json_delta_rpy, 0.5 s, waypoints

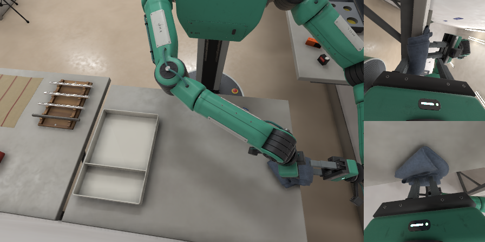R 636 316 828, 0 57 -82, -100 0 0, 25. L 623 365 818, 0 -100 -4, 0 -4 100, 70. Base. Camera 864 -13 1514, -46 -10 -88, -15 99 -3

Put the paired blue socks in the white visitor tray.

{"right": {"position": {"x": 0.2, "y": 0.0, "z": -0.9}}, "left": {"position": {"x": 2.0, "y": 9.2, "z": 17.9}}, "base": {"forward": -0.1, "left": 0.0, "turn_left": 0.0}}
